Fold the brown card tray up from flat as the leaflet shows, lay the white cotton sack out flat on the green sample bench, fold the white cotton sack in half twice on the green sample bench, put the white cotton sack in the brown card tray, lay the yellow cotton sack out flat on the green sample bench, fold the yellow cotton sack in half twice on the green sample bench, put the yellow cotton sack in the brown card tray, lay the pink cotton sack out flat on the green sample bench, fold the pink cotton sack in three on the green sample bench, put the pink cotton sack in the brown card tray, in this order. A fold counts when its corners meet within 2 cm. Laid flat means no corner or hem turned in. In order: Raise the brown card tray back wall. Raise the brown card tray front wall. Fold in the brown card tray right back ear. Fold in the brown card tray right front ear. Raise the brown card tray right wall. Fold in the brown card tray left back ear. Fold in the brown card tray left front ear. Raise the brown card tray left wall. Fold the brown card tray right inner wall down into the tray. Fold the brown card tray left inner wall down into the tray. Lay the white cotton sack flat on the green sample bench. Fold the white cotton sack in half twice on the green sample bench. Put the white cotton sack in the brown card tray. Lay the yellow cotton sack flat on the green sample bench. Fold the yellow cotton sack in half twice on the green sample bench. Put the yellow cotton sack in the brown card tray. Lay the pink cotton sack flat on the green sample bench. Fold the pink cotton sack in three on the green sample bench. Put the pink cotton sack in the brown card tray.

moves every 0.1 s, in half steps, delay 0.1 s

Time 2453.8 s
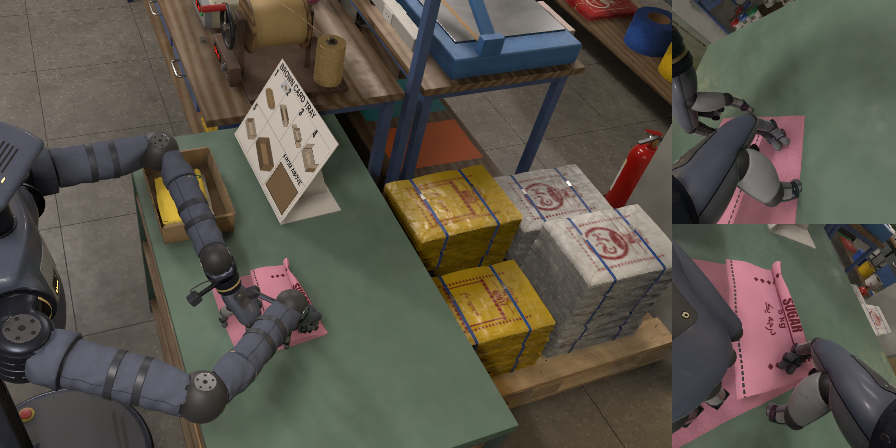C545 R510849497493598484540518590050t515515624i523579625m506579625r490540566l479539560e468782414 L475849498484598508414482547050t515486624i524421625m506421625r490460566l479461560e421774571

hold
R503500501m500500501
R508500503
R512500505
R512500505
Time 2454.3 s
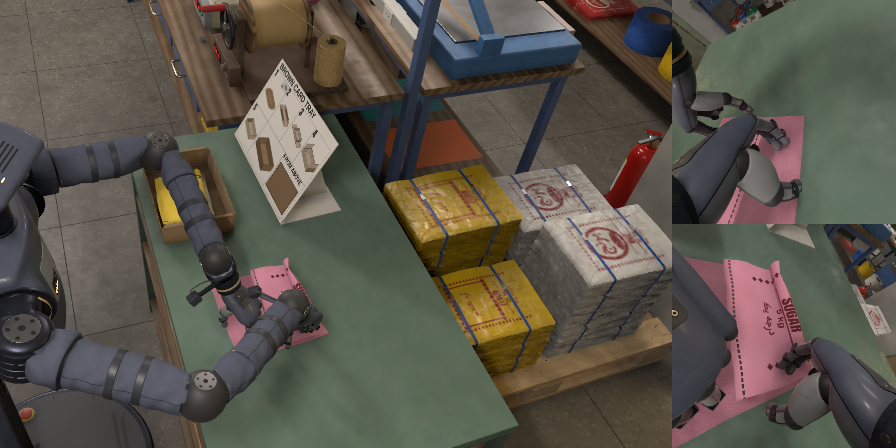C545 R511849497493598484540518590049t515515624i523579625m507578625r490540566l479539560e468782415 L475849498484598508414482547050t515486624i524421625m506421625r490460566l479461560e421774571

R512500505
R511500503m499502500
R511500503
R512500505
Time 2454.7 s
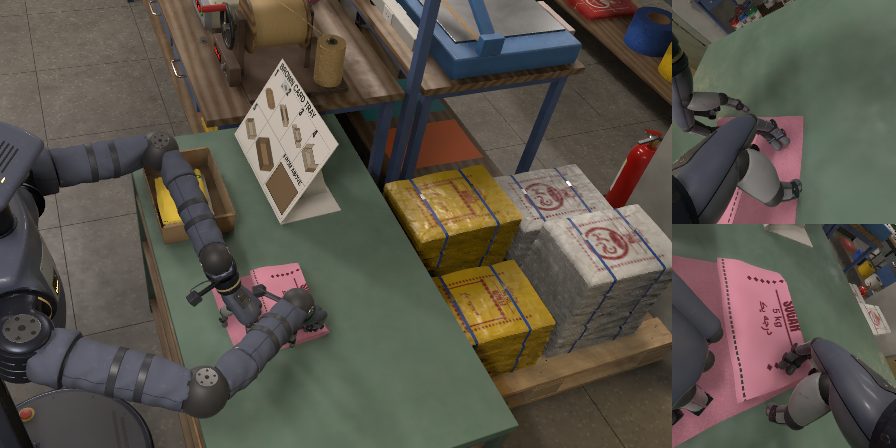C545 R513849498493598484540518590049t515515624i523579625m506579625r490540566l479539560e468783417 L475849498484598508414482547050t515486624i524421625m506421625r490460566l479461560e421774571

R512500505
R511500503
R513500503
R512500505m501502500
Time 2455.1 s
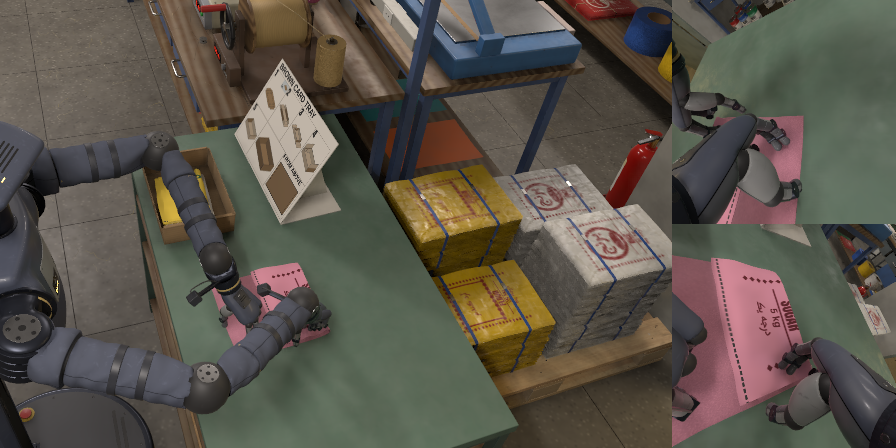C545 R516849499493598484540518590050t515515624i523579625m506579625r490540566l479539560e468783419 L475849498484598508414482547050t515486624i524421625m506421625r490460566l479461560e421774571

R512502505
R512500505
R511500503
R511500503
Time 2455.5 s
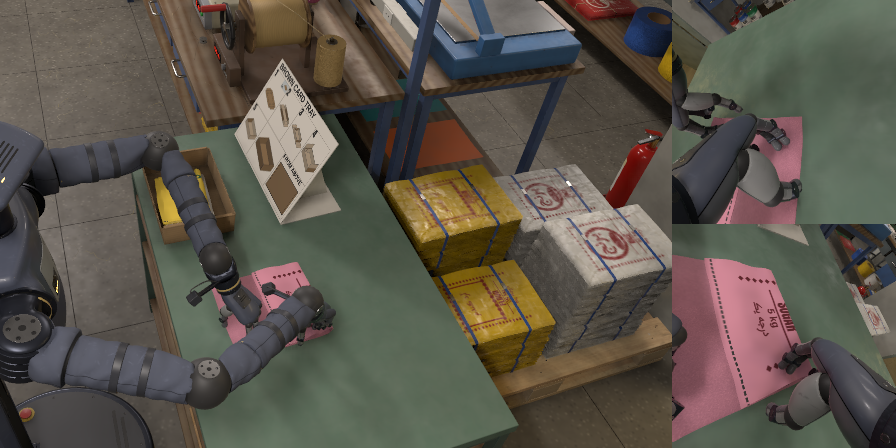C545 R518849500493598484540518590050t515515624i523579625m507580625r490540566l479539560e468784422 L475849498484598508414482547050t515486624i524421625m506421625r490460566l479461560e421774571

R512500505
R509500504m500500501
R505502502
R503502501
